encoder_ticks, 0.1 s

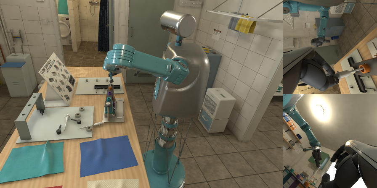R joints -13 13 23 119 121 -74 -76, 332 -189 204, 40 84 -37, 16 33 93, 22, tips 17 21 106, 17 72 108, 6 44 74. L joints 119 32 -128 110 -3 15 36, 455 -1 239, 58 -47 -67, 63 78 -1, 1, tips 16 -34 124, 16 -55 125, 7 -45 62. Torso joints 390. Base. Camera 143 1079 740, 7 -87 -49, -99 -13 8
1899,2201,2309,3403,3422,1209,1180,22,17,21,106,17,72,108,6,44,74,3402,2416,591,3300,2015,2223,2461,1,16,-34,124,16,-55,125,7,-45,62,390,0,0,2048

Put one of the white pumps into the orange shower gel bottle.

1899,2201,2309,3403,3423,1209,1180,22,17,21,106,17,73,108,6,44,74,3362,2416,596,3296,2004,2205,2440,0,18,-49,119,18,-41,120,6,-45,62,390,0,0,2048
